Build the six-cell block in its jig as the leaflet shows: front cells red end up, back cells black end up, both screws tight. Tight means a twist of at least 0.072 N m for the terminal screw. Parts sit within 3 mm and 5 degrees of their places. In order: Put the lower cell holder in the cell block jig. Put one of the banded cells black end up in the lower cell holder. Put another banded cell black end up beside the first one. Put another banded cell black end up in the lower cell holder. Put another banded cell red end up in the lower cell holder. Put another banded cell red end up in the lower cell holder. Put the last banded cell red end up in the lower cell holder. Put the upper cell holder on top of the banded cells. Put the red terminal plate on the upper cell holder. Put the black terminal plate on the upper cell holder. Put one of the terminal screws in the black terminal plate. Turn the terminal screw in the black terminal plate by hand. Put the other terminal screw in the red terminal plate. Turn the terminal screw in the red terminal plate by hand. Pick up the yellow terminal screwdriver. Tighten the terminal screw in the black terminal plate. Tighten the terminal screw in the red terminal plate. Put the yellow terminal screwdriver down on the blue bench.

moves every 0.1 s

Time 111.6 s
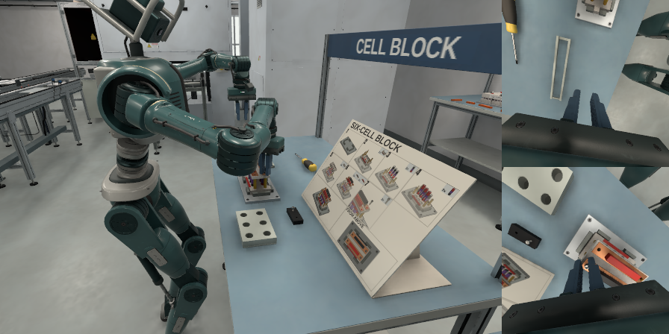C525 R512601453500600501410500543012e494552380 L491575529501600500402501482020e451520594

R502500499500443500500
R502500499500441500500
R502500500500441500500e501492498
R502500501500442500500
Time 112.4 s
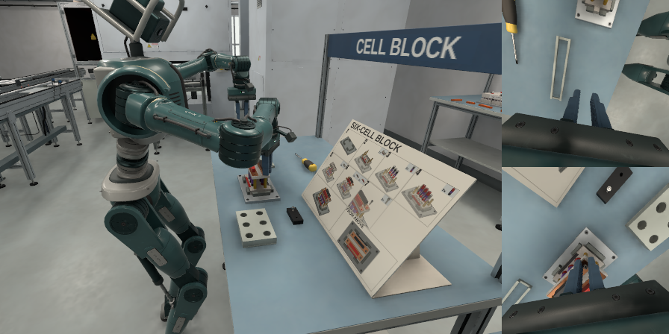C525 R513601454499600500465500406012e495548381 L491575529501600500402501482020e451520594

R500500501500493500500
R500500499500522500500
R499500498500543500500
R499500498500554500500
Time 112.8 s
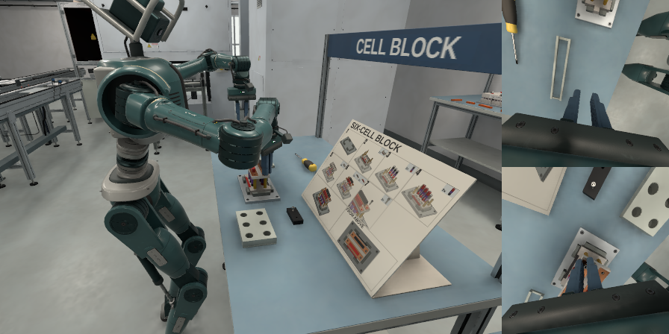C525 R513601454499600500432500427008e495549381 L491575529501600500402501482020e451520594

R498500499500558500500
R498500499500558500500
R498500500500558500500e499502498
R498500500500558500500
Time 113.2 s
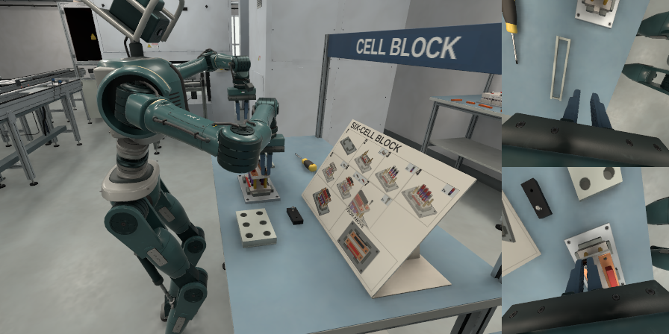C525 R513601453500600500400500495008e494551380 L491575529501600500402501482020e451521594

R498500501500559500500
R498500501500558500500
R499500501500549500500
R499500501500535500515
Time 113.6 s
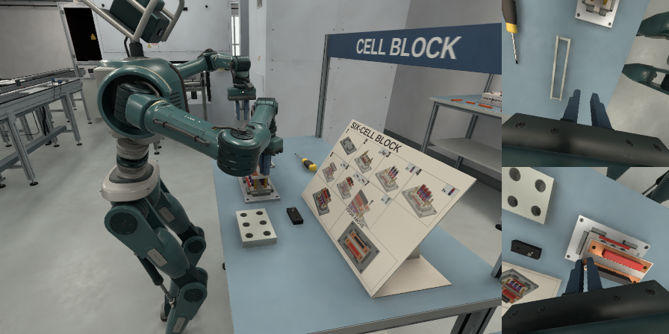C525 R511601453500600501433500574008e494553381 L491575529501600500402501482020e451521594

R500500500500506500504
R501500499500477500500
R501500499500457500500
R502500499500446500500
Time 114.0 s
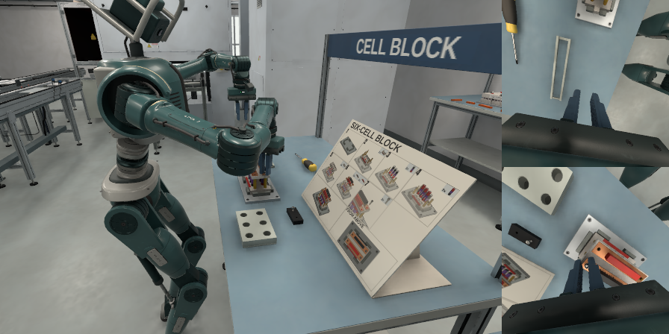C525 R512601453500600501410500543012e494552380 L491575529501600500402501482020e451521594

R502500499500442500500
R502500499500442500500e501491498
R502500500500442500500
R503500500500441500500
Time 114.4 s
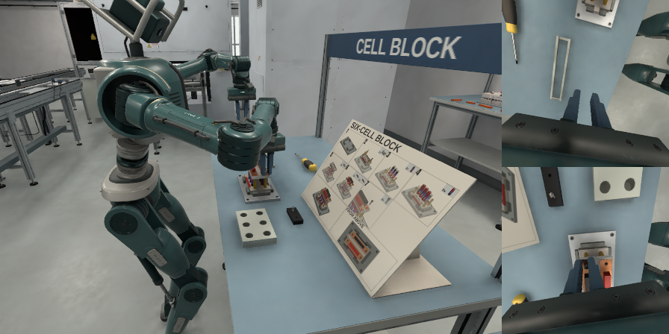C525 R513601453500600500405500468012e494549380 L491575529501600500402501482020e451521594

R502501501500441500500
R501500502500444500500
R501500502500452500500
R501500502500465500488
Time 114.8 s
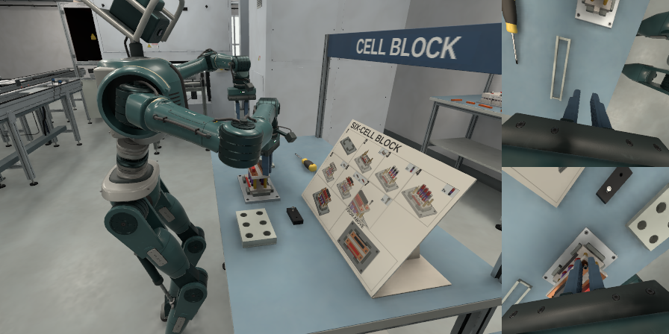C525 R513601454500600500465500406012e495548380 L491575529501600500402501482020e451521594

R500500501500493500500
R499500500500522500500
R499500498500543501500
R498500498500554501500
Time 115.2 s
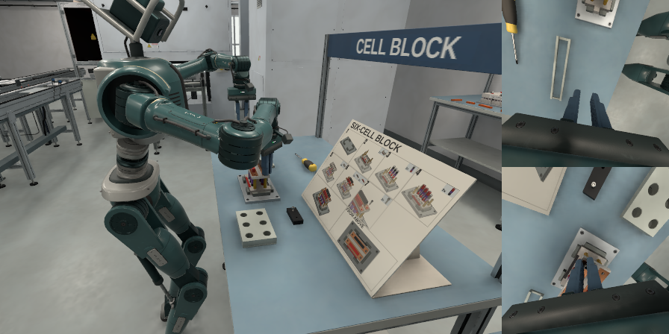C525 R513601454499600500440500420008e495549380 L491575529501600500402501482020e451521594

R498500499500558500500
R498500499500558500500
R498500500500559500500e499502499
R498500500500559500500
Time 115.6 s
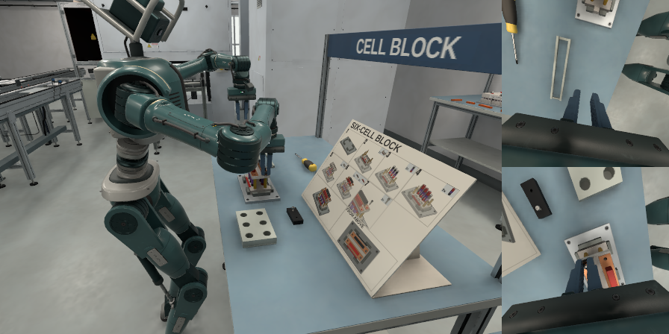C525 R512601453499600501400499506008e494551380 L491575529501600500402501482020e451520594

R498500501500559500500
R499500501500557500500
R499500501500548500500
R500500501500538500500
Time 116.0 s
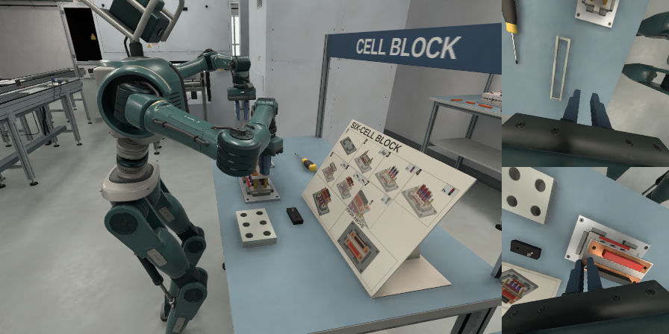C525 R511601453500600501433499574008e494553380 L491575529501600500402501482020e451520594

R500500500500521500500
R501500500
R501500500499501499500
hold
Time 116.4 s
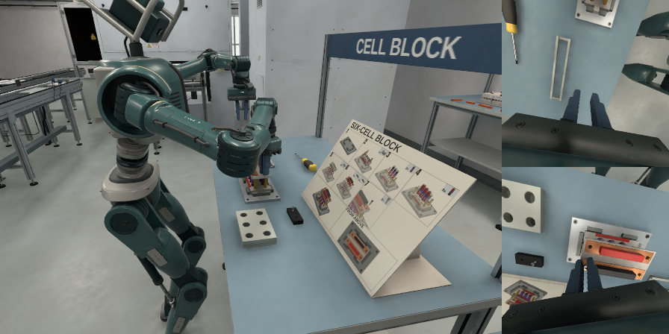C525 R511601453500600501443500582008e494553381 L491575529501600500402501482020e451520594

R501500500500500500500
hold
hold
R501500499500485500514
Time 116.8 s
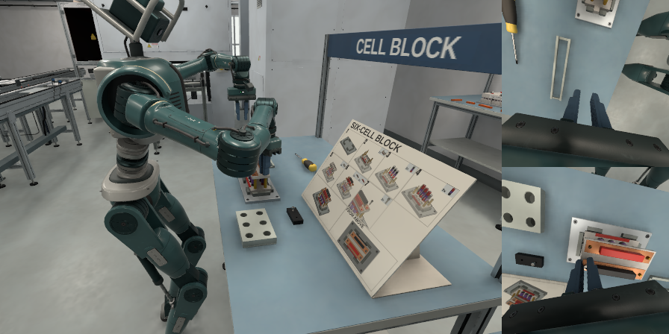C525 R511601453500600501441499581008e494553381 L491575529501600500402501482020e451520594

R502500499500468500504
R502500499500455500500
R501500499500446500500
R502500499500442500500e501492498
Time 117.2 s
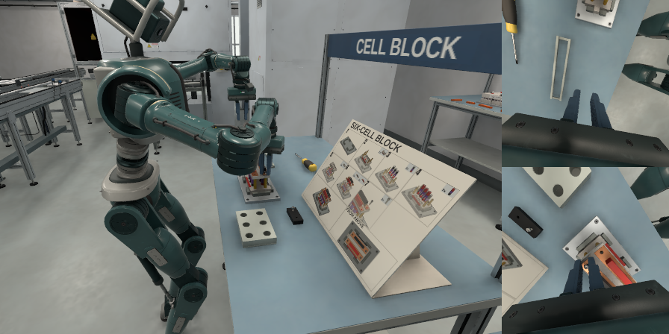C525 R512601453500600501405500533012e494552380 L491575529501600500402501482020e451520594

R502500499500442500500
R502500500500442500500
R502500501500442500500
R502499501500442500500
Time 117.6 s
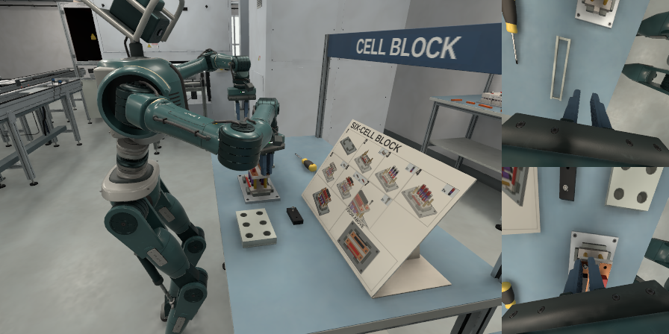C525 R513601453499600500415500448012e495549380 L491575529501600500402501482020e451521594

R502499501500443500500
R501500502500451500500
R500500502500465500488
R500500501500493500500
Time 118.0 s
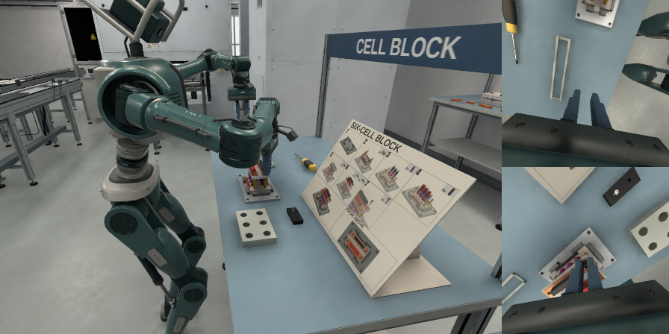C525 R513601454500600500470500404008e495548381 L491575529501600500402501482020e451521594

R500500499500522501500
R499500499500543500500
R499500498500554500500e499501499
R498500499500558500500
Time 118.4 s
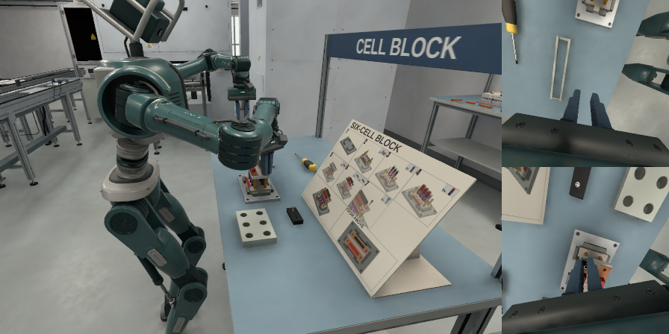C525 R513601454499600500418499443008e495549380 L491575529501600500402501482020e451521594

R498500499500559500500
R498500500500558500500
R498500500500558500500
R498500501500559500500
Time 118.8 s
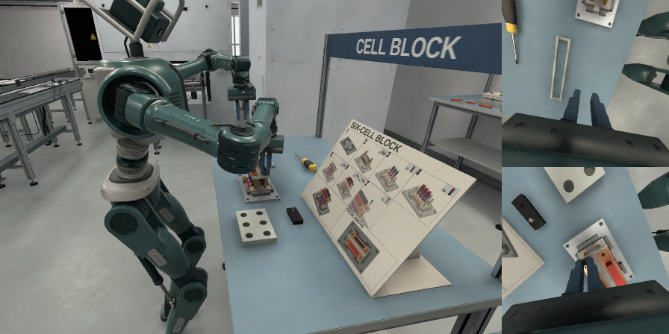C525 R512601453500600501404499528008e494551380 L491575529501600500402501482020e451521594

R498500501500557500500
R499500501500549500500
R499500501500535500515
R500500500500506500504
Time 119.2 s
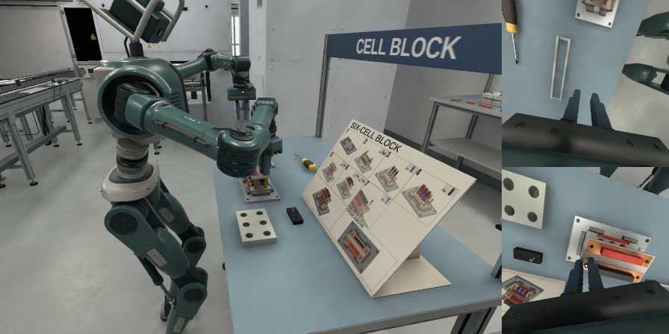C525 R511601453500600501438499578012e494553381 L491575529501600500402501482020e451521594

R501500499500478500500e501494499
R501500498500457500500
R502500498500446500500
R502500499500442500500
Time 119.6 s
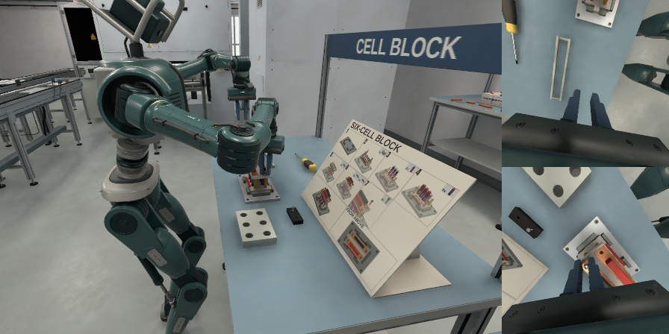C525 R512601453500600501403499522012e494551380 L491575529501600500402501482020e451521594

R502500500500442500500
R502500500500442500500
R502500501500442500500
R502500501500441500500
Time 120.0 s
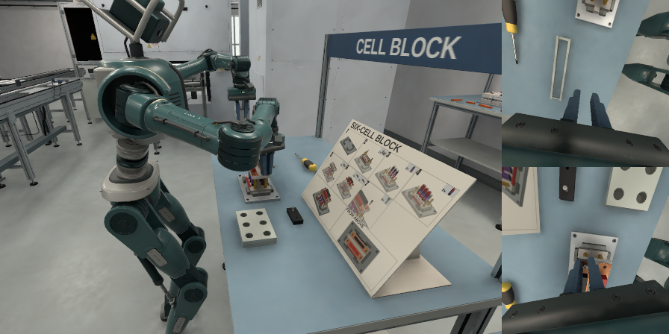C525 R513601453499600500414499448012e494550380 L491575529501600500402501482020e451521594

R502500502500443500500
R501500502500452500500
R501500502500465500488
R500500501500493500500
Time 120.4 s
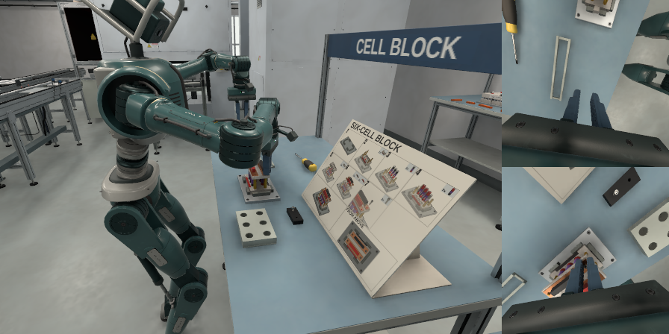C525 R513601454499600500469500405008e495549381 L491575529501600500402501482020e451521594

R499500499500522500500e500498500
R499500499500543500500
R498500498500554500500
R498500499501558500500
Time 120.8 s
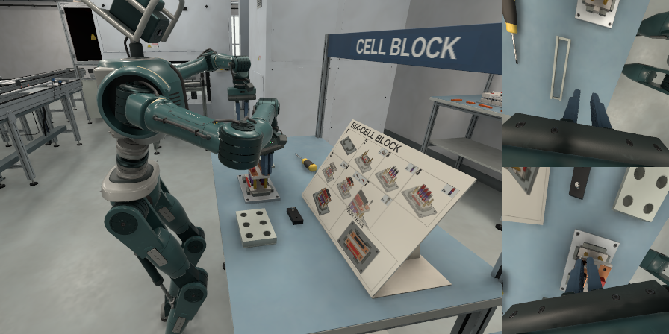C525 R513601453499600500418500443008e495549380 L491575529501600500402501482020e451521594

R498500499500558500500
R498500500500559500500
R498500500500559500500
R498500500500558500500
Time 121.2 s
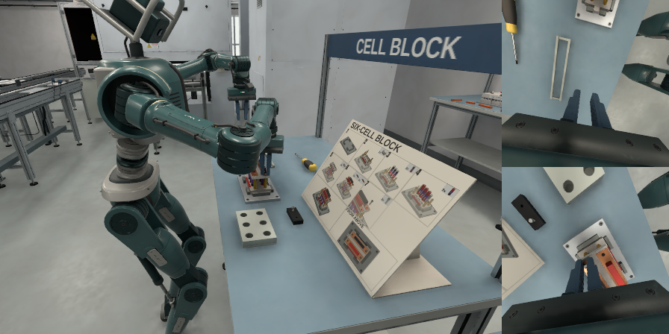C525 R512601453500600501402500517008e494551380 L491575529501600500402501482020e451521594

R498500501500557500500e500502501
R499500501500549500500
R499500501500537500500
R500500500500521500500
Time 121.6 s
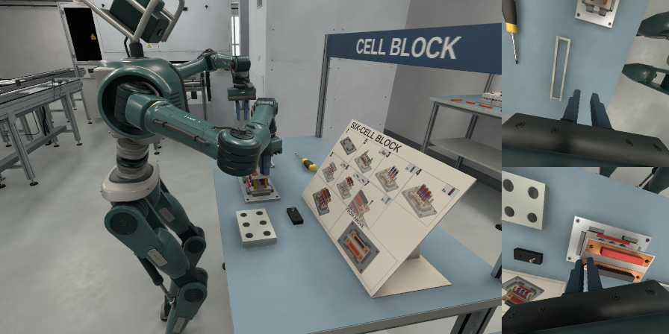C525 R511601453500600501438499578008e494553381 L491575529501600500402501482020e451521594

hold
R500500500500501500500
hold
R500500500500498500514
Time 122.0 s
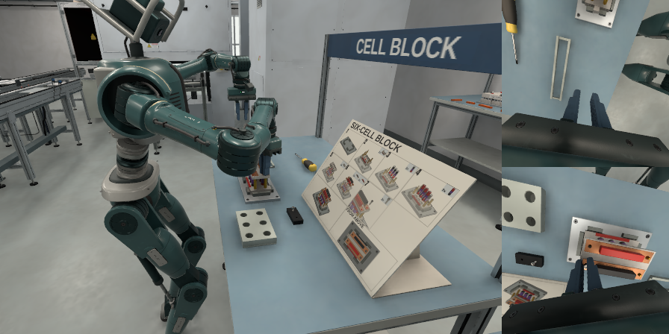C525 R511601453500600501443499582008e494553381 L491575529501600500402501482020e451521594

R501500499500485500504
R501500499500470500500
R501500499500456500500
R502500499500447500500
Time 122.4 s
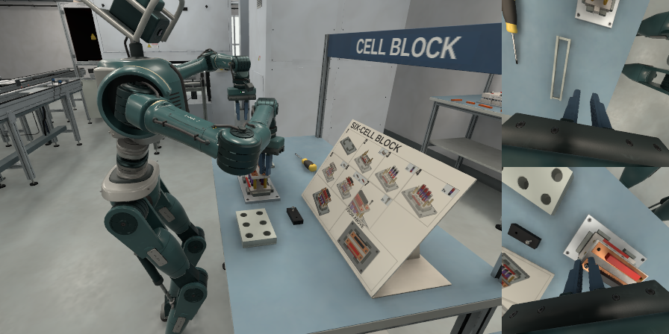C525 R512601453500600501410500543012e494552380 L491575529501600500402501482020e451521594

R502500499500443500500
R502500499500442500500
R502500500500441500500
R502500501500441500500
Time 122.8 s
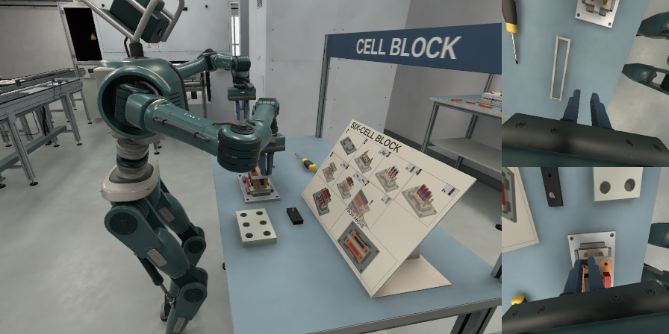C525 R513601453499600500410499457012e494550380 L491575529501600500402501482020e451521594

R502500501500442500500e502492501
R502500501500444500500
R501499501500451500500
R500500502500464500488
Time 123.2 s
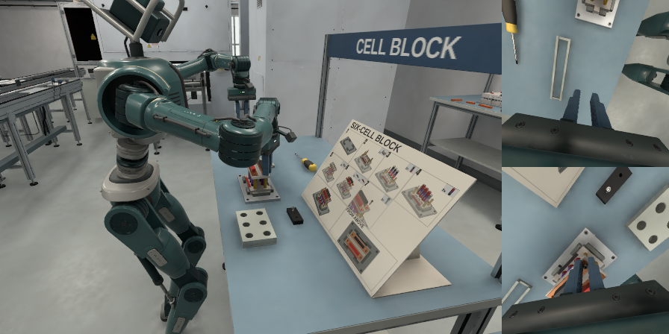C525 R513601454500600500465500406012e495548380 L491575529501600500402501482020e451521594

R500500501500494500500
R500500500500523500500
R499500498500543500500
R499500498500554500500
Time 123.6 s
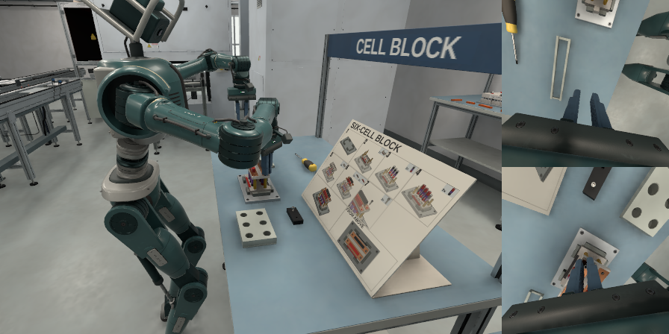C525 R513601454500600500440500420008e495549380 L491575529501600500402501482020e451521594

R498500499500558500500
R498500499500558500500
R498500500500558500500
R498500500500559500500
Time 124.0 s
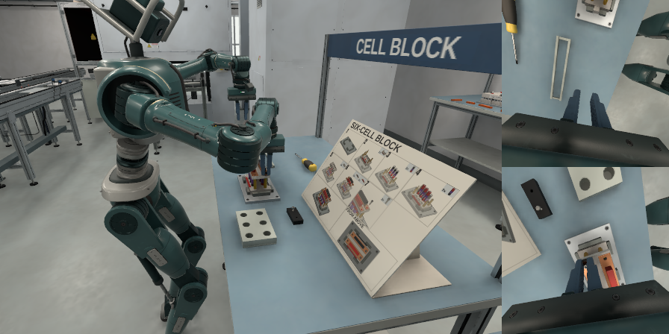C525 R513601453500600500400500495008e494551380 L491575529501600500402501482020e451521594

R498500501500559500500e500500500
R498500501500557500500
R499500501500549500500
R499500501500535500515
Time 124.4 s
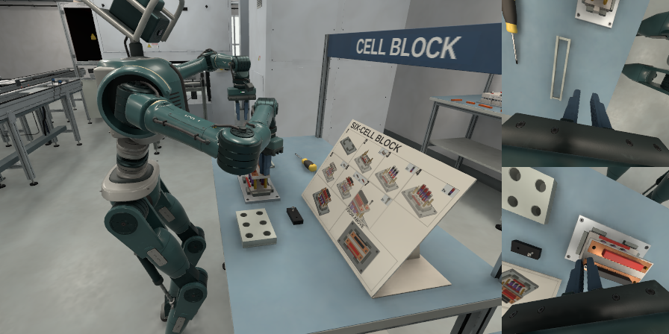C525 R511601453500600501433499575008e494552380 L491575529501600500402501482020e451520594

R500500500500506500504
R501500499500477500500
R502500499500457500500
R502500499500447500500
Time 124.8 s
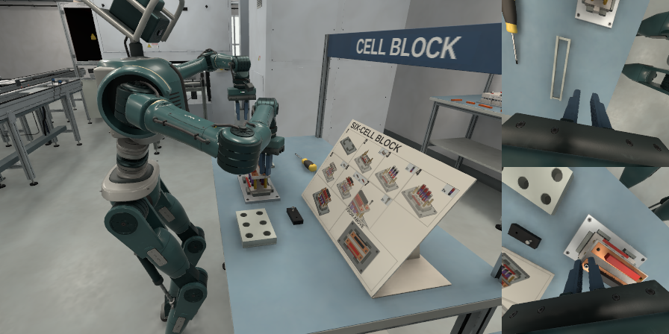C525 R512601453500600501410500543012e494552380 L491575529501600500402501482020e451520594

R502500499500442500500
R502500499500442500500
R502500500500442500500
R502500501501441500500
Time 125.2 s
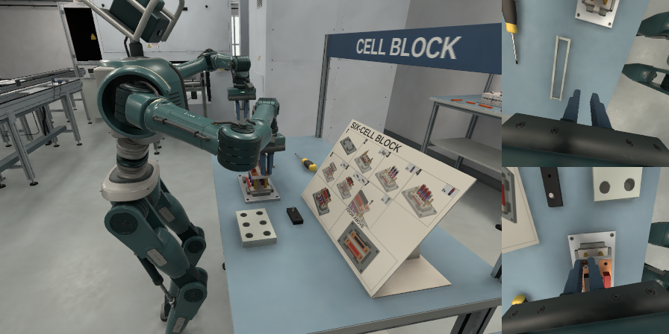C525 R513601453499600500409500458012e494550380 L491575529501600500402501482020e451520594

R502500501500441500500
R502500501500443500500
R501500502500452500500
R500499502500465500488
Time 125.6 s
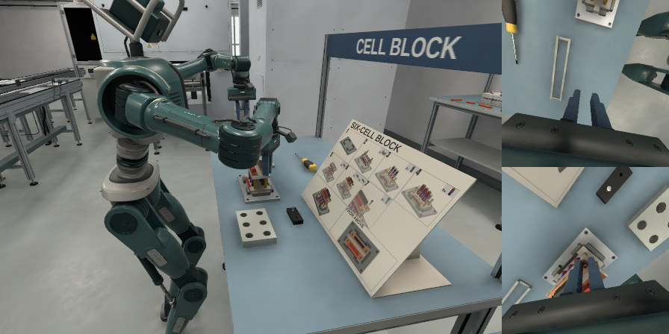C525 R513601454499600500459500409012e495549380 L491575529501600500402501482020e451520594

R500499501500493500500
R500500499500522500500
R499500498500543500500e499500498
R499500498500554500500
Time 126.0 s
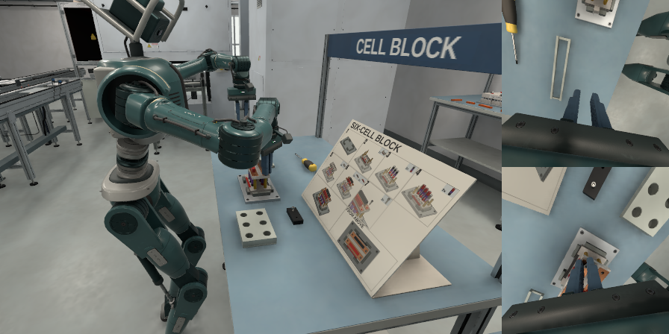C525 R513601454499600500440500420008e495549380 L491575529501600500402501482020e451521594

R498500498500558500500
R498500499500559500500
R498500499500558500500
R498500500500558500500
